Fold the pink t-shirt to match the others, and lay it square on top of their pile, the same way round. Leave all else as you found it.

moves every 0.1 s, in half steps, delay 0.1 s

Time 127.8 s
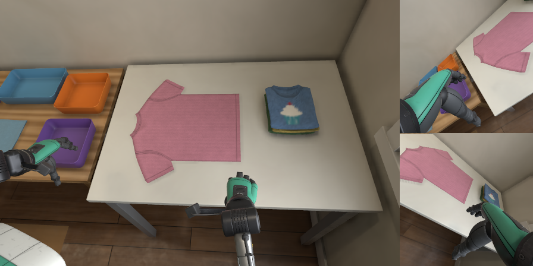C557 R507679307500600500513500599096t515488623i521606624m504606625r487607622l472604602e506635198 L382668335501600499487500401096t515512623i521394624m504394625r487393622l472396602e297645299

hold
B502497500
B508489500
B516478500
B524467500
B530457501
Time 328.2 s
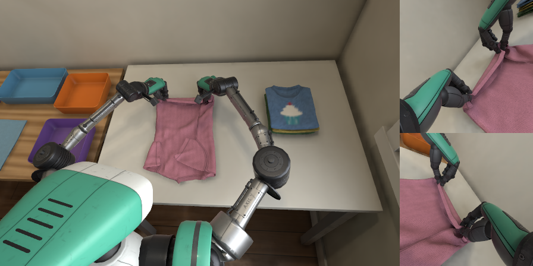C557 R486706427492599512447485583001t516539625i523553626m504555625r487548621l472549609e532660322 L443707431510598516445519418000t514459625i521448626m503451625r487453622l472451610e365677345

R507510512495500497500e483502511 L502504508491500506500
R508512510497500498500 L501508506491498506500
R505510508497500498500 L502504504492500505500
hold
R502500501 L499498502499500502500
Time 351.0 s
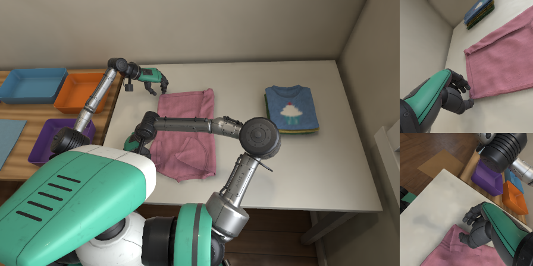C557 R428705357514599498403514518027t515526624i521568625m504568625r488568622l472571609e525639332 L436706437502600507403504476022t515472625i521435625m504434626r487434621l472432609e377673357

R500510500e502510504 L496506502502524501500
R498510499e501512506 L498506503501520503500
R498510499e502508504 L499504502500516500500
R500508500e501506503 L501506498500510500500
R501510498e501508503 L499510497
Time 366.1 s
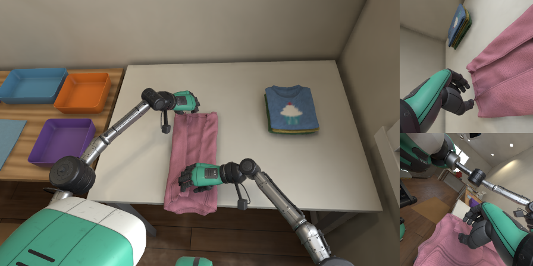C557 R474701325449586501414449502029t515525624i521569625m504569625r488569622l472571609e558666254 L468701406488592538403498474027t515474624i521432625m504432625r488432622l472430609e393663323

R527472510499508487500 L492478495489482495500
R528472516499510487500 L490482493488482497500
R526472519499510487500 L487482491488480497500
R523474523500510486500 L485484490488480497500
R521478523500510486500 L483484489488480497500
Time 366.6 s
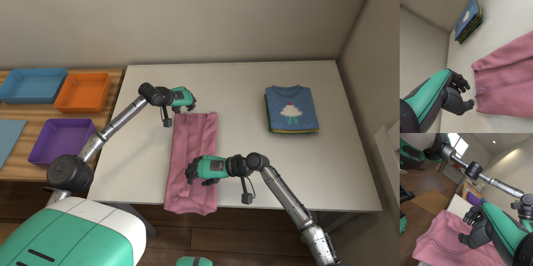C557 R481695329458591504410458509029t515525624i521569625m504569625r488569622l472571609e558666253 L466697404487595527408498460026t515474624i521433625m504433625r488432622l472430609e393660323

R517482525499512487500 L483486489488478497500
R516484527497514491500 L485486490488478497500
R515486529497516491500 L487488491489478495500
R514488530497516491500 L487490491490478493500
R514488533497516491500 L488490490490478493500
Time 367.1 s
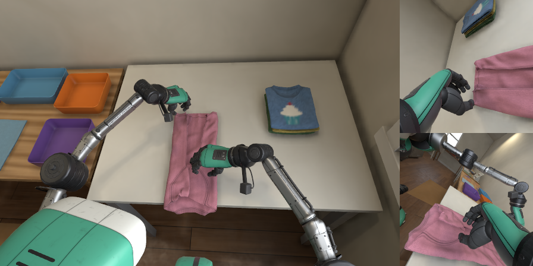C557 R486691337468595506408468522029t515525624i521569625m504569625r488569622l472571609e557663256 L461694401487598513418497442026t515474624i521433625m504433625r488432622l472430609e389658323

R513488535497516491500 L488490490490478493500
R513488535498518489500 L488490490492480495500
R514490538498518489500 L488492490492480495500
R513490539497518491500 L489492491492480495500
R511492541495516490500 L491492492492480495500
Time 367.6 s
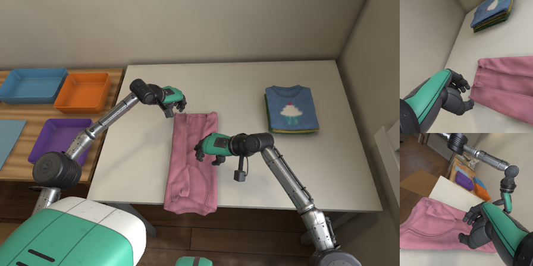C557 R489689345477597507410476535029t515525624i521569625m504569625r488569622l472571609e556659260 L459692398490599504429496430026t515474624i521433625m504433625r488432622l472430609e385657324

R511492541495518490500 L491494492492482495500
R510492543498518489500 L491496492493484496500
R509494542498518489500 L491496492493484496500
R508494543498516489500 L493496493495486497500
R508496543497516491500e485486533 L493498493495488497500
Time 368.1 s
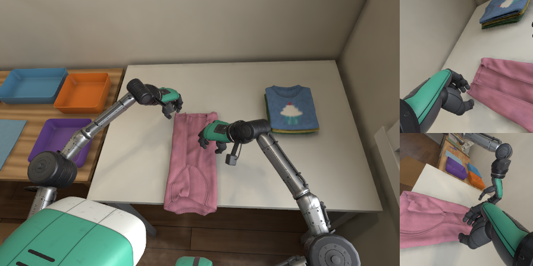C557 R492687356487599506415486550029t515525624i521569625m504569625r488569622l472571609e554654267 L457691396494600497440494420026t515474624i521433625m504433625r488432622l472430609e382656324

R507496545497518491500 L494500494495490497500
R505498544495518492500
R502498544497518493500
R500500543497518493500
R499500545497516493500
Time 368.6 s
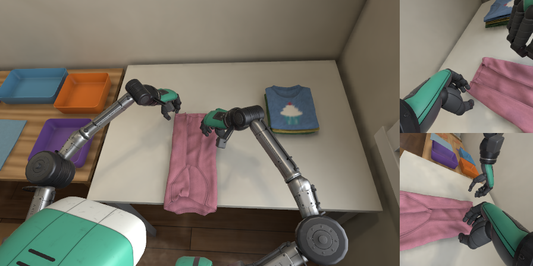C557 R494687368495600503423494564029t515525624i521569625m504569625r488569622l472571609e548648277 L456691395496600494445493417026t515474624i521433625m504433625r488432622l472430609e380656324

R499500545496516495500
R498502544496516495500 L498498499500498500500
R495502544496516495500
R493502543496516495500 L500498500
R492502542496514495500
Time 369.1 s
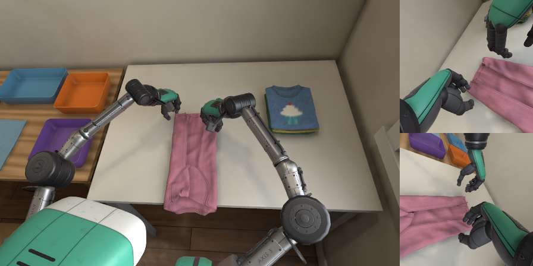C557 R493688380499600499433500574029t515525624i521569625m504569625r488569622l472571609e541644286 L456691395496600494445493417026t515474624i521433625m504433625r488432622l472430609e380656324

R493504541496514495500
R494504539498514496500
R492504538498512496500
R491502535498512496500
R493502533498510496500
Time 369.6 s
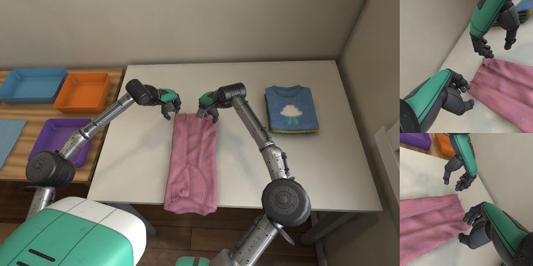C557 R491689390502600496442505581029t515525624i521569625m504569625r488569622l472571609e533642294 L456691395496600494445493417026t515474624i521433625m504433625r488432622l472430609e381656324

R493502529498510496500
R494502524499508497500
R496502514
R498500506500502500500
hold
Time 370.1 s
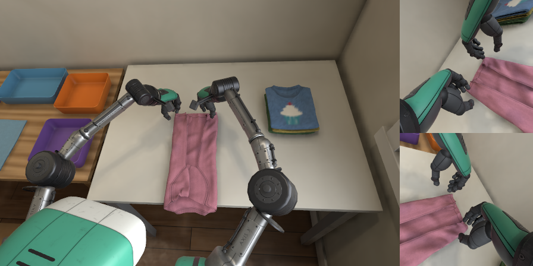C557 R490689395504600494446507584029t515525624i521569625m504569625r488569622l472571609e528642299 L456691396496600494445493417026t515474624i521433625m504433625r488432622l472430609e381656324

hold
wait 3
L499498497
hold
hold
hold
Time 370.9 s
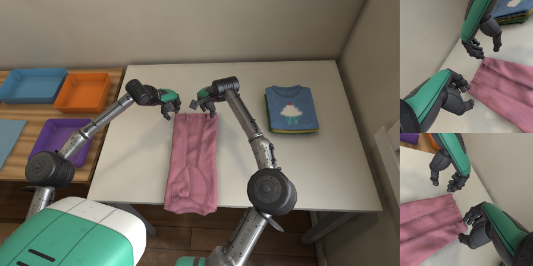C557 R490689395504600494446507584029t515525624i521569625m504569625r488569622l472571609e527642299 L456691395496600494445493417026t515474624i521433625m504433625r488432622l472430609e380656324

hold
B504500500
B511500500
B519500500
B524500500
B527500500
B525500500
